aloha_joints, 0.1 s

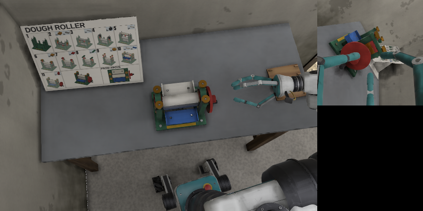R joints 31 84 -81 110 5 50 93, 394 -188 141, 22 96 -14, 84 -11 54, 52, tips 0 -32 199, 28 16 200, -28 16 199. Torso joints 376. Base. Camera 93 207 1179, 30 -9 -95, -29 -96 0
[0.542, 1.474, -1.417, 1.924, 0.091, 0.867, 1.627, 0.30, 0.000, -0.032, 0.199, 0.028, 0.016, 0.200, -0.028, 0.016, 0.199, 0.376, 0.000, 0.000, 0.000]

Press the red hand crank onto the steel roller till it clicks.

done
